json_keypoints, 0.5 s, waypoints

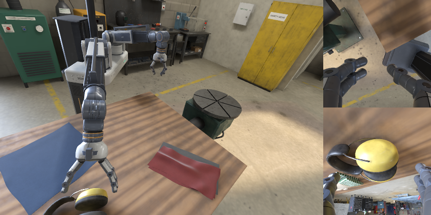R 331 -943 101, 11 -60 -79, 98 18 0, 126, tips 0 -75 145, 12 74 146, -12 74 146. L 467 -152 169, 0 0 -100, -98 -22 0, 34, tips 0 26 145, 12 -25 147, -12 -26 147. Camera 500 -1153 609, 3 80 -60, 99 7 14
{"right": {"points": [317.7, -871.6, 196.2, 258.8, -956.2, 100.7, 402.6, -930.4, 100.9], "thumb": [0.0, -74.7, 145.2], "index": [11.5, 74.0, 146.4], "middle": [-11.5, 74.1, 146.4]}, "left": {"points": [467.6, -151.7, 289.3, 441.2, -157.8, 169.3, 493.7, -145.9, 169.2], "thumb": [0.0, 25.6, 145.0], "index": [11.5, -24.9, 146.7], "middle": [-11.5, -25.8, 147.0]}}

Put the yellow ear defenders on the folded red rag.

{"right": {"points": [316.5, -889.8, 140.0, 263.4, -977.6, 44.1, 405.1, -942.1, 44.3], "index": [11.5, 73.9, 146.5], "middle": [-11.5, 74.0, 146.5]}, "left": {"points": [467.4, -151.9, 289.3, 440.5, -158.1, 169.4, 493.8, -146.0, 169.3], "thumb": [0.0, 25.9, 145.1], "index": [11.5, -24.7, 146.2], "middle": [-11.5, -25.4, 146.9]}}
